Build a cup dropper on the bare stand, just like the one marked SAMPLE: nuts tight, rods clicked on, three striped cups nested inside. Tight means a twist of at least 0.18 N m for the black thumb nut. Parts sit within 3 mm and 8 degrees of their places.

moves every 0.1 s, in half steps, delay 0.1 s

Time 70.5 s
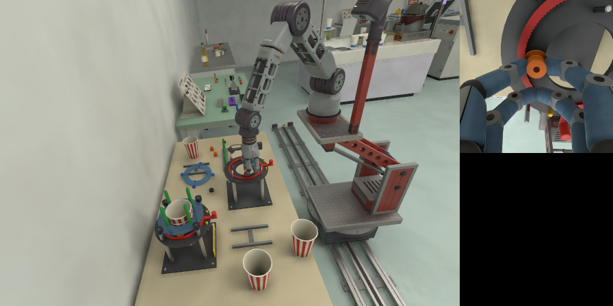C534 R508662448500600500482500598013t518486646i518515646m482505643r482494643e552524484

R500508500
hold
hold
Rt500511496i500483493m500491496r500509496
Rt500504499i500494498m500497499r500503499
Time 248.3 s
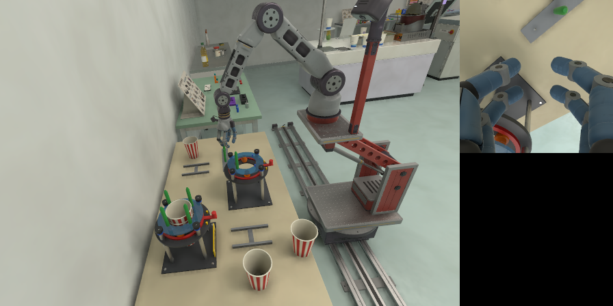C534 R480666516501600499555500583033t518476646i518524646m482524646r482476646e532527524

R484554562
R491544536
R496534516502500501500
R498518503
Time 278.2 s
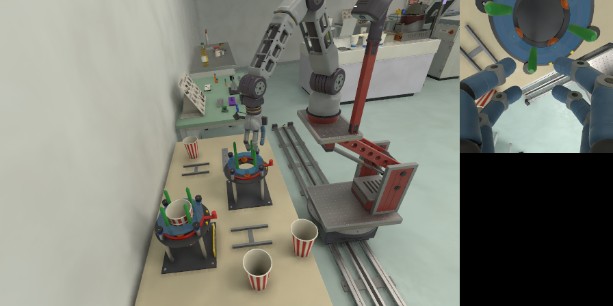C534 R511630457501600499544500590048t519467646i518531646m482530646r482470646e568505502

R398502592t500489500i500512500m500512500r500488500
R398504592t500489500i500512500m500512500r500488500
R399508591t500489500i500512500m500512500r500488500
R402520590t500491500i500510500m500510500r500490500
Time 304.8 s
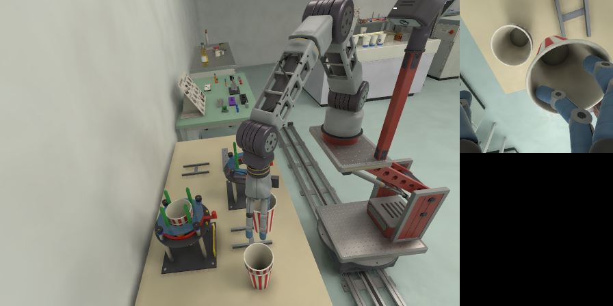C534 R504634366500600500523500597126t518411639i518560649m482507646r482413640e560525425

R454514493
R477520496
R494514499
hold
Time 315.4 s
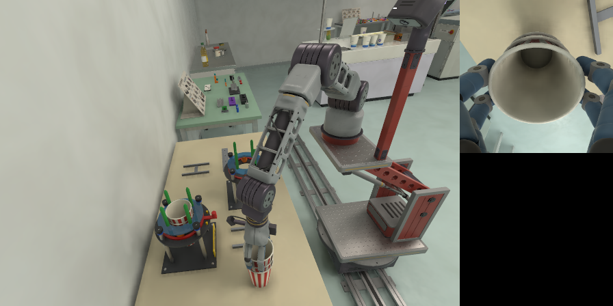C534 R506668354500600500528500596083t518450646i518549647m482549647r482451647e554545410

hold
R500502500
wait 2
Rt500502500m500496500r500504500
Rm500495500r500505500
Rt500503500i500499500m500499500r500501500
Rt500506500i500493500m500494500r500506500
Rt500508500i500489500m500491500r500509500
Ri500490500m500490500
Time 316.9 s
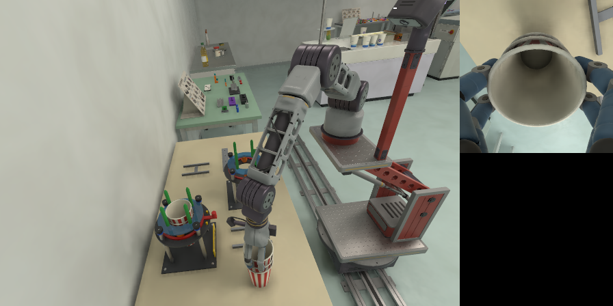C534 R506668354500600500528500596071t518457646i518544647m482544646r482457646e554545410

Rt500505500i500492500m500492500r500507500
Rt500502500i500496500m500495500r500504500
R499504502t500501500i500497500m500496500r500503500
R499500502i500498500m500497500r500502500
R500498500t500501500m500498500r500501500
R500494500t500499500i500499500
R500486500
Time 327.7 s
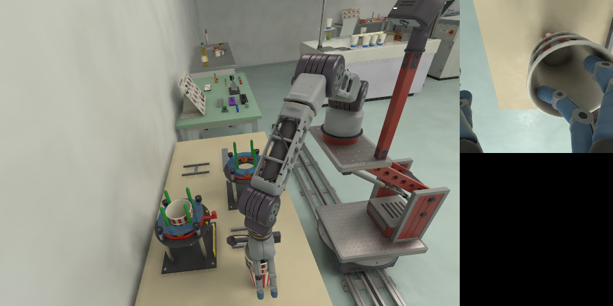C534 R508667344500600501493499600126t518412639i518561649m482509646r482413640e556551405

hold
hold
hold
R501496503
R500482504
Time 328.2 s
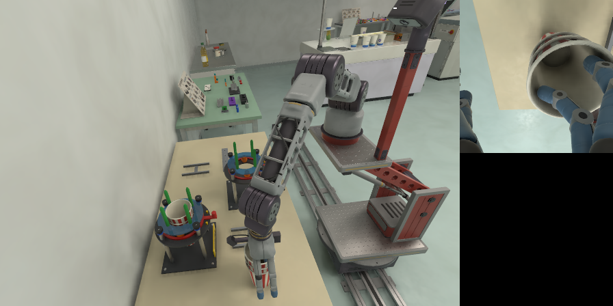C534 R508667345500600501493499600126t518412639i518560649m482508646r482413640e556550405

R498460512
R497442521
R498438536
R499444547
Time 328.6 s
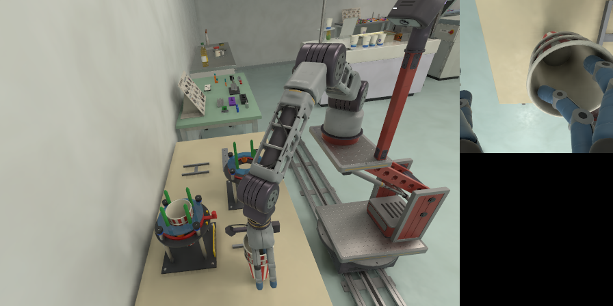C534 R507657349500600500493500600126t518412639i518561649m482509646r482413640e557542410

R497450555
R496452557
R496452557
R496452557
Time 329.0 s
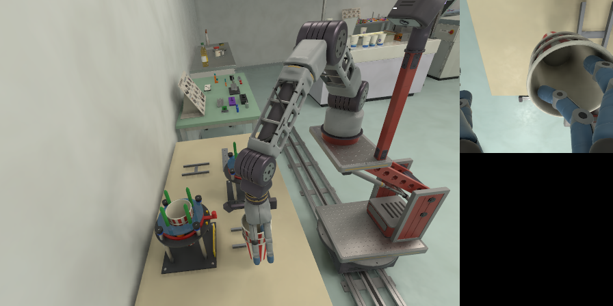C534 R507647361500600500493500600126t518412639i518561649m482509646r482413640e559530419

R498454558
R498454558
R498452558
R496452557
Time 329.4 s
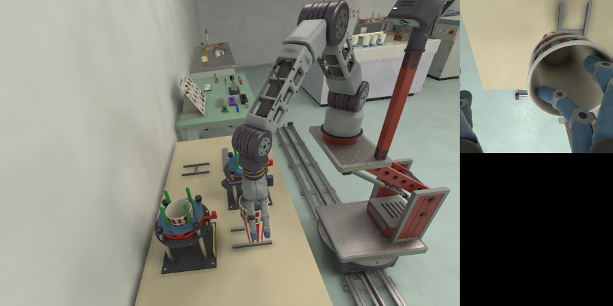C534 R506637373500600500493500600126t518412639i518561649m482509646r482413640e562521428

R496454557
R498454558
R498452558
R496452557
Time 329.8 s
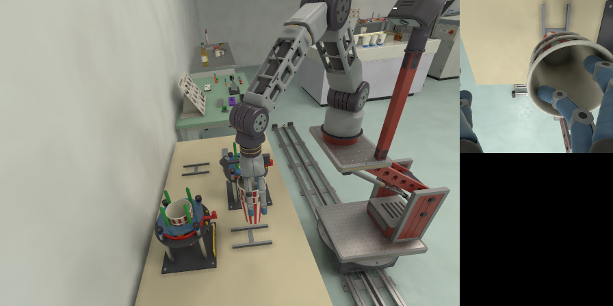C534 R506627385500600500493500600126t518412639i518561649m482509646r482413640e566513438

R496454557
R498454558
R498452558
R496454557
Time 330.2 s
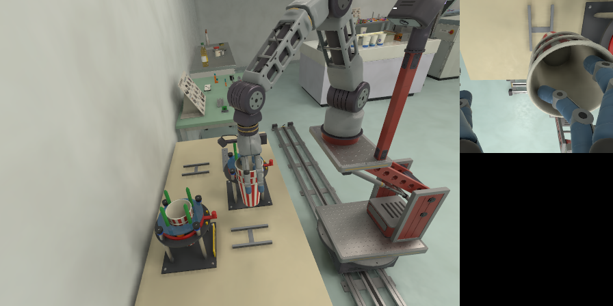C534 R505617397500600499493501600126t518412639i518561649m482509646r482413640e570507447

R496454557
R496454557
R498452558
R498452558
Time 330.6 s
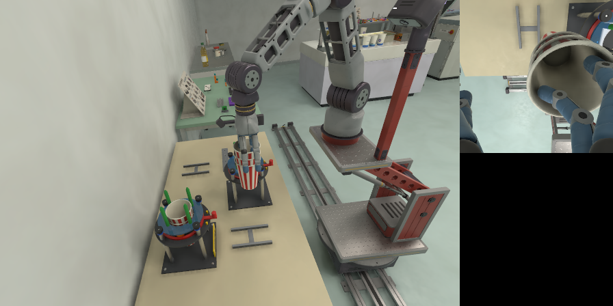C534 R505607409500600499493501600126t518412639i518561649m482509646r482413640e576502455

R498452558
R498454558
R496454557
R496454557
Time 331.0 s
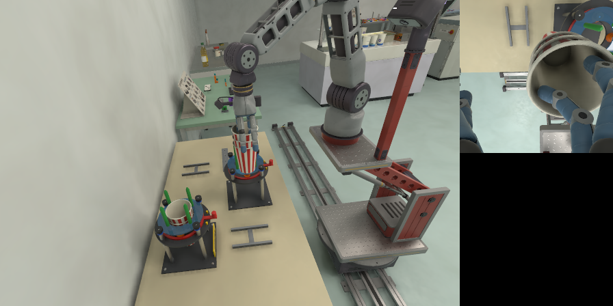C534 R504598421500600499493501600126t518412639i518561649m482509646r482413640e581498463

R497458560
R496462564
R497470567
R496478569
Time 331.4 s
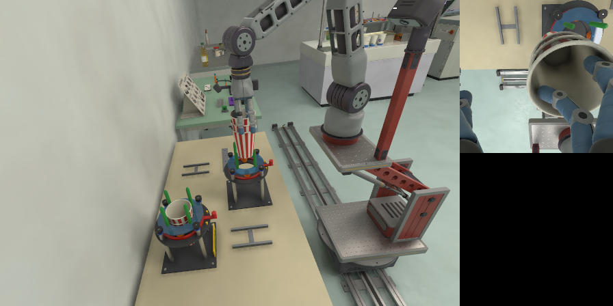C534 R504590434500600499493501600126t518412639i518561649m482509646r482413640e586496469

R497488571
R496496573
R497500563
R496504548
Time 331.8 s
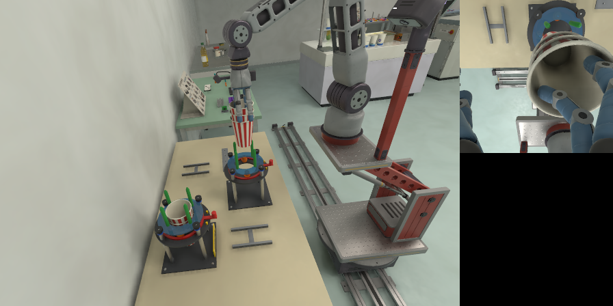C534 R503588448500600499493501600126t518412639i518561649m482509646r482413640e589495474

R497512535
R498524524
R500542512502500501500
R500558504
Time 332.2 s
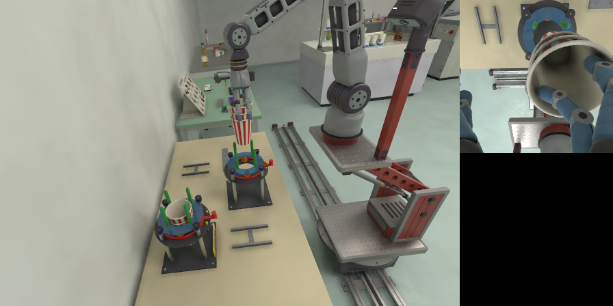C534 R503593454500600500493500600126t518412639i518561649m482509646r482413640e589495474

R500566500
R498566499499500502500
R498568499
R500566500499500502500
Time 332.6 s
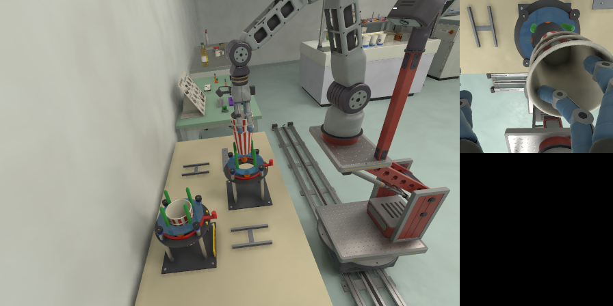C534 R503607454499600499493501600126t518412639i518561649m482509646r482413640e583496473

R502556501
R500538500
R500520500
hold
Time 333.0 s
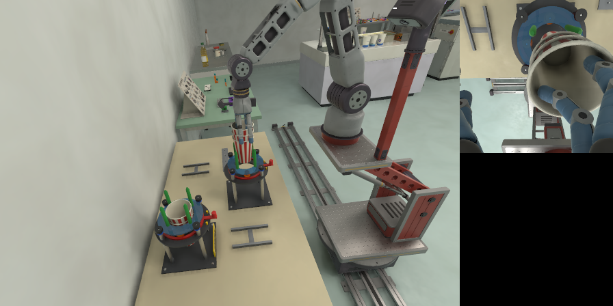C534 R503616454499600499493501600126t518412639i518561649m482509646r482413640e579498472

R500500500
hold
hold
R501512498498500499500t500503502i500506498m500495498
R502526497m500497499
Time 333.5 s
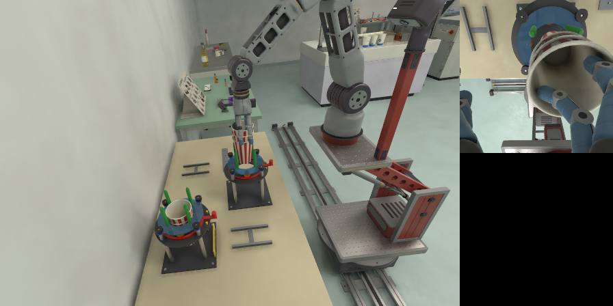C534 R503617453499600499493501600126t518412640i518560649m482509646r482413640e578498472

R502540497t500503502
R503548499i500506499
R500552500
R500550500
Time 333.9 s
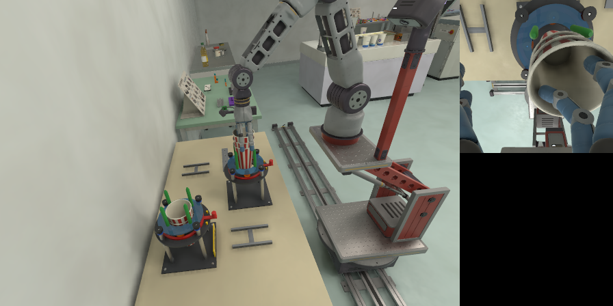C534 R504626453500600499493501600126t518415641i518561649m482510647r482413640e573500471

R500548500
R500548500
R500550500
R500550500
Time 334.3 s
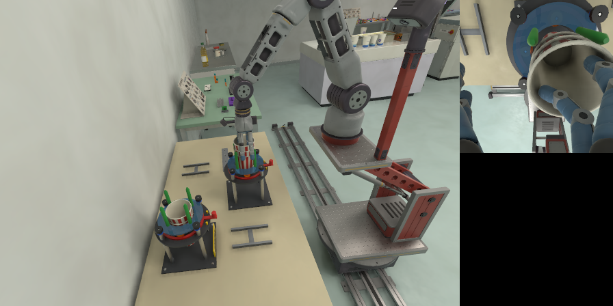C534 R504636453500600499493501600126t518415641i518561649m482510647r482413640e566504469

R500550500
R500548500
R500538500
R500526500
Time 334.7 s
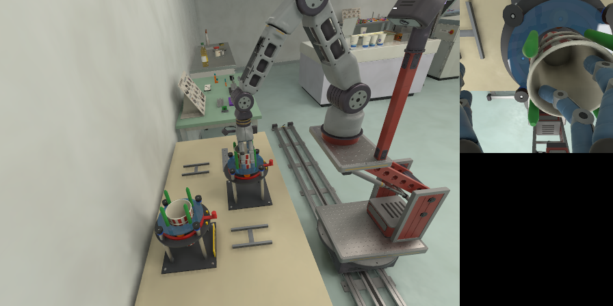C534 R504646453500600499493501600126t518415641i518561649m482510647r482413640e559507467

R500514500
hold
hold
R500500500i500504499
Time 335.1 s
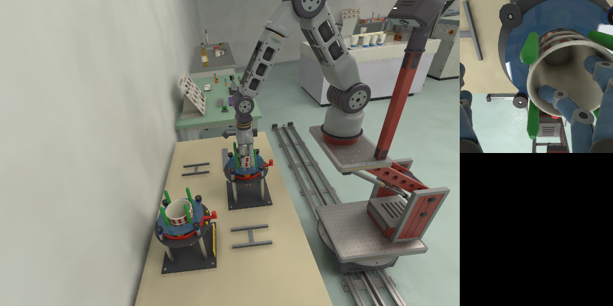C534 R504648453500600498493501600126t518415641i518561649m482510647r482413640e558508467

R499504497m500497499
R497506496
R497508496
R499510497
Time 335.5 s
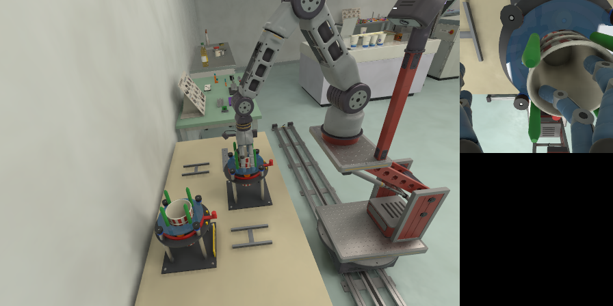C534 R503649453499600498493501600126t518415641i518561649m482510647r482413640e557509467

R500512500
R500512500
R500512500
R500512500
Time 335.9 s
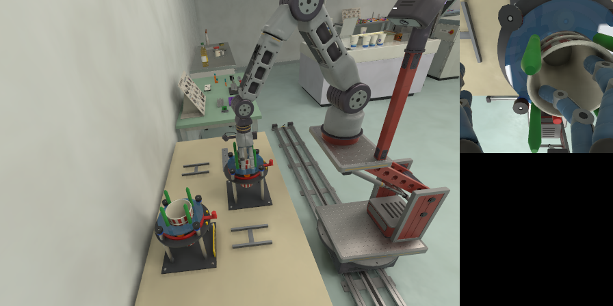C534 R503651452500600499493501600126t518415641i518561649m482510647r482413640e555510466

R500512500
R500512500
hold
hold
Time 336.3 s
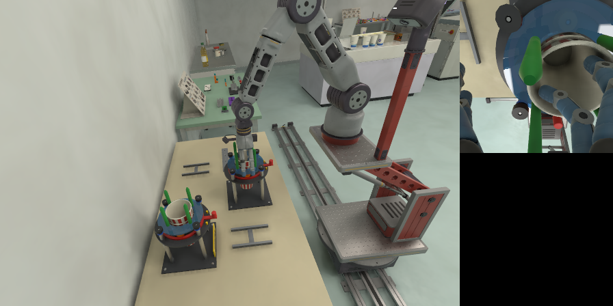C534 R503654452500600499493501600126t518415641i518561649m482510647r482413640e554511466

hold
R500502500t500501501i500503499
R502506501
Rm500498499
Rt500498499i500503499
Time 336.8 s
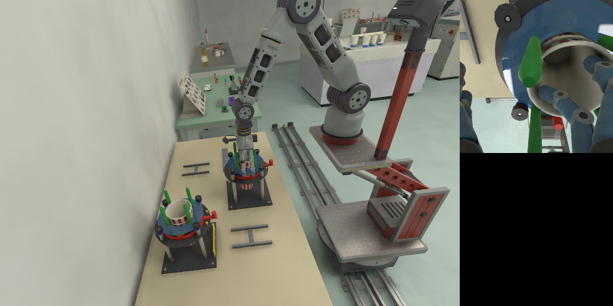C534 R503654453500600499493501600126t518416642i518560649m482510647r482413640e553512466

hold
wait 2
Rt500499499i500501500m500501500
hold
Rm500501500
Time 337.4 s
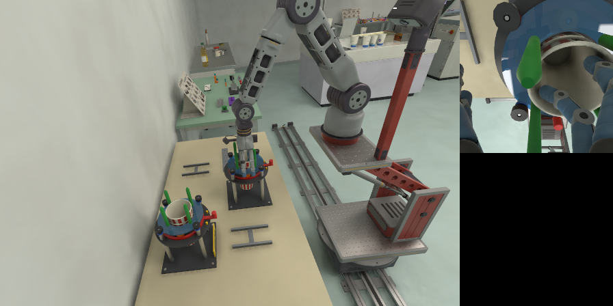C534 R503654453499600498493501600126t518414641i518561649m482511647r482413640e553512466

Rt500501501m500501500
hold
Rm500501500
Rt500499499
Rt500498499m500501500
Rt500499499
Rm500501500
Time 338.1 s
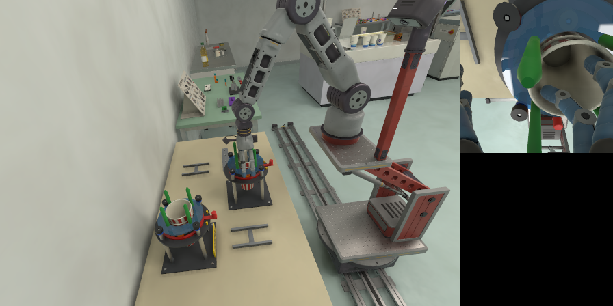C534 R503654453499600499493501600126t518413640i518561649m482513647r482413640e553512466

Rt500499500
Rt500501501m500501500
Rt500500501
Rt500497498m500501500
Rt500497498
Rt500499500m500501500
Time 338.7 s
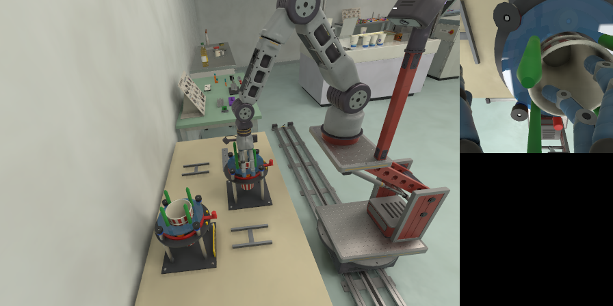C534 R503654453499600499493501600126t518411640i518561649m482514647r482413640e553512466

R500498500t500498499
R500494500t500498498
R500490500t500499500m500501500
R500482500t500499500
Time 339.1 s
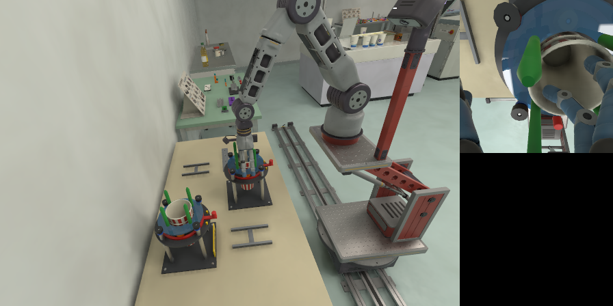C534 R503654453499600499493501600126t518409638i518561649m482515647r482413640e554511466

R500470500
R500452500m500501500
R500434500
R500422500
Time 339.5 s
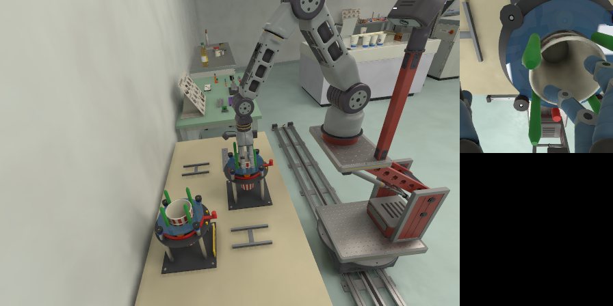C534 R503646453499600498493501600126t518409638i518561649m482516647r482413640e561507467

R499420502m500501500
R499430502
R502446501499500497500
R500470500m500501500
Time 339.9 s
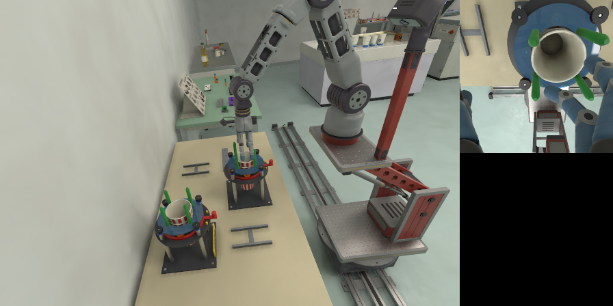C534 R503631453499600498493502600126t518409638i518561649m482517647r482413640e570501470

hold
hold
Rm500501500
R500498500t500511505i500502498m500528502r500520506
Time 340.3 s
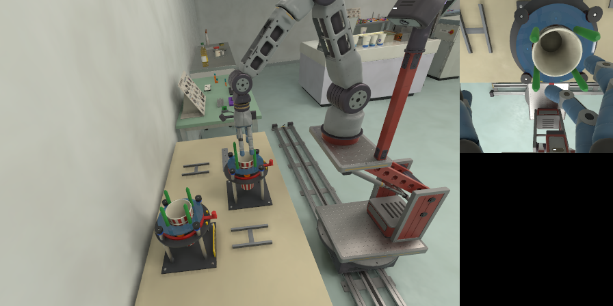C534 R503628453500600498493502600126t518409638i518561649m482517647r482413640e571501470

R500480500t500525508m500545500r500524507
R500460500502500501500
R501448498t500514503m500523497
R501448498t500507501r500503500
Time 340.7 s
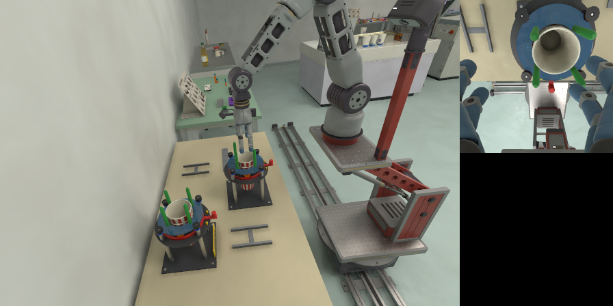C534 R503623453500600499493501600115t518432646i518563647m482558648r482435647e575499471

R500448500503500499500t500504500
R500452500
R500468500
hold
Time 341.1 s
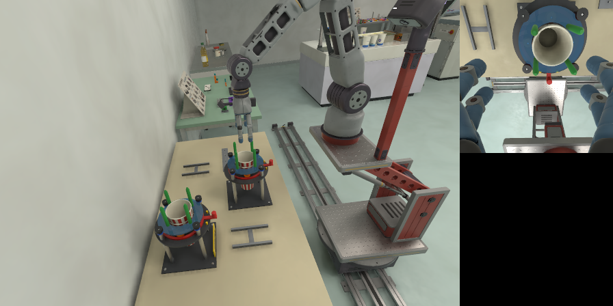C534 R503612453500600500493500600110t518437647i518563647m482563647r482437647e580497472

hold
hold
hold
hold
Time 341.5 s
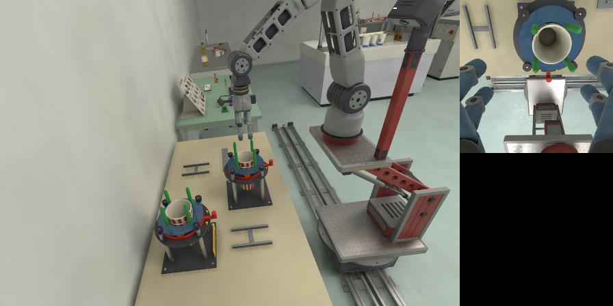C534 R503612453500600500493500600110t518437647i518563647m482563647r482437647e580497472

hold
hold
hold
hold
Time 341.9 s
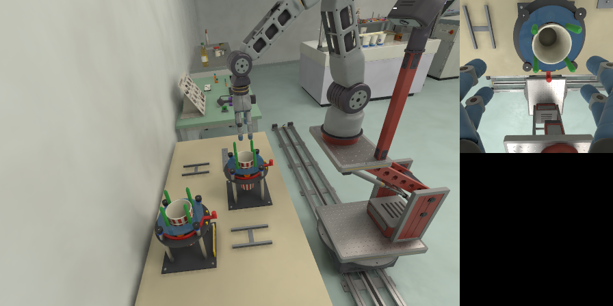C534 R503612453500600500493500600110t518437647i518563647m482563647r482437647e580497472

hold
hold
hold
hold
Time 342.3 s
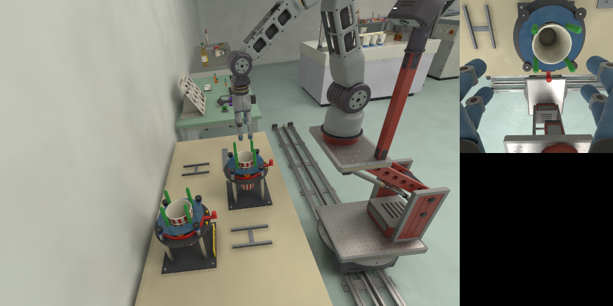C534 R503612453500600500493500600110t518437647i518563647m482563647r482437647e580497472

done
